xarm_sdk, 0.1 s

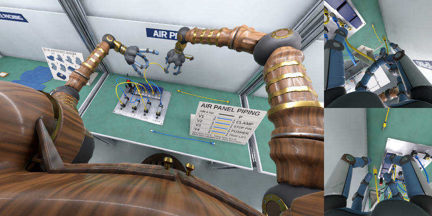R 808 126 266, 11 21 -97, -81 58 3, 58, tips 0 -39 179, 39 0 179, 0 39 179, -39 0 179. L 748 294 319, 14 -81 -57, 97 22 -6, 0, tips 0 7 164, 116 0 177, -1 -10 164, -116 0 177. Base. Camera 104 21 871, 49 13 -86, 25 -97 0
right.set_servo_cartesian([807.8, 126.1, 266.1, 178.2, 13.5, -126.2])
right.set_gripper_position(251)
right.move_thumb(0.0, -38.5, 179.0)
right.move_index(38.7, 0.3, 179.2)
right.move_middle(-0.2, 38.7, 179.0)
right.move_ring(-39.0, 0.0, 178.7)
left.set_servo_cartesian([747.9, 294.2, 318.9, -173.8, 54.7, 107.7])
left.set_gripper_position(0)
left.move_thumb(0.0, 7.2, 163.6)
left.move_index(115.5, 0.3, 177.4)
left.move_middle(-0.6, -9.6, 164.0)
left.move_ring(-115.9, 0.2, 177.1)
base.move(0.0, 0.0, 0.0)

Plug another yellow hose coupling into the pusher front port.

right.set_servo_cartesian([807.8, 126.1, 265.7, 178.2, 13.5, -126.3])
right.move_thumb(0.0, -38.8, 179.0)
right.move_index(38.9, 0.3, 179.4)
right.move_middle(-0.8, 38.9, 178.4)
right.move_ring(-39.1, 0.0, 178.7)
left.set_servo_cartesian([748.0, 294.5, 319.1, -173.8, 54.8, 107.7])
left.move_thumb(0.0, -11.2, 146.3)
left.move_index(115.5, 0.3, 177.5)
left.move_middle(0.2, 18.6, 137.8)
left.move_ring(-115.2, 0.2, 177.5)
base.move(0.1, 0.0, 0.0)
